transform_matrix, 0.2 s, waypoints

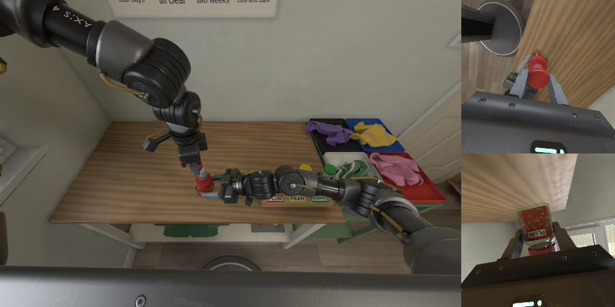R 411 88 118, 17 88 -44, -98 19 0, 58. L 410 112 260, 0 -1 -100, 98 22 -1, 39. Base. Camera 126 0 679, 62 1 -79, 2 -100 0
right matrix: -0.082 -0.982 0.173 0.411 -0.431 0.191 0.882 0.088 -0.899 -0.002 -0.439 0.118; gripper: 0.058
left matrix: -0.222 0.975 -0.005 0.410 0.975 0.222 -0.005 0.112 -0.004 -0.006 -1.000 0.260; gripper: 0.039
base: 0.000 0.000 0.000

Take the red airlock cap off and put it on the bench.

right matrix: -0.081 -0.982 0.173 0.411 -0.429 0.191 0.883 0.089 -0.899 -0.003 -0.437 0.119; gripper: 0.045
left matrix: -0.222 0.975 -0.005 0.397 0.975 0.222 -0.006 0.152 -0.005 -0.006 -1.000 0.257; gripper: 0.030
